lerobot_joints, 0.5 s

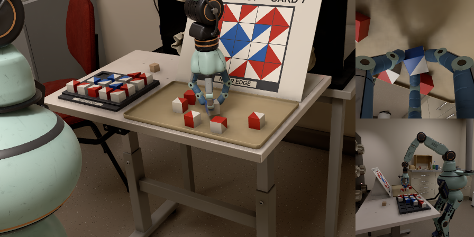R joints 20 46 102 6 25 67, 447 -179 771, 0 -1 -100, -3 -100 1, 34, tips 0 -25 147, 22 12 147, -22 13 146. Torso joints 281. Base. Camera -538 -780 1312, 72 52 -45, 55 -83 -9
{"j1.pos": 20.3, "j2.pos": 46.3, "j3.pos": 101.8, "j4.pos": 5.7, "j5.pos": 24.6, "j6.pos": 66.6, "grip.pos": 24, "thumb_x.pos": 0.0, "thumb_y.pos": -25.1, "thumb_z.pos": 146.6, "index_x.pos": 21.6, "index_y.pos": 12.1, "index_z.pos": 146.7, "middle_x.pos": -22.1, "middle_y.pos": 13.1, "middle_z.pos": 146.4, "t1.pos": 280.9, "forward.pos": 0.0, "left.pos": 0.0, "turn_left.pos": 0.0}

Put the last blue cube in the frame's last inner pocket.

{"j1.pos": 10.7, "j2.pos": 41.1, "j3.pos": 105.3, "j4.pos": 3.2, "j5.pos": 26.2, "j6.pos": 50.7, "grip.pos": 14, "thumb_x.pos": 0.0, "thumb_y.pos": -19.7, "thumb_z.pos": 144.9, "index_x.pos": 15.0, "index_y.pos": 7.9, "index_z.pos": 144.3, "middle_x.pos": -16.1, "middle_y.pos": 9.4, "middle_z.pos": 143.9, "t1.pos": 280.9, "forward.pos": -0.2, "left.pos": 0.1, "turn_left.pos": 0.0}
